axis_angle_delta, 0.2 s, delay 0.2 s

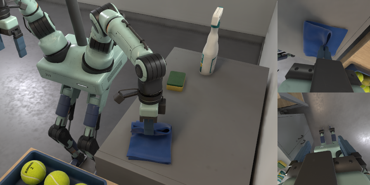R 297 24 1095, 0 0 -100, 0 -100 0, 94. L 329 571 965, 3 2 -100, 94 33 3, 4. Camera 872 791 1581, -71 -33 -63, -43 91 0

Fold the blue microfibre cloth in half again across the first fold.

right position: 0.0 0.0 0.0
left position: 1.3 0.4 -0.8; rotation: 0.50 -0.87 -0.01 0.1; gripper: 0.0
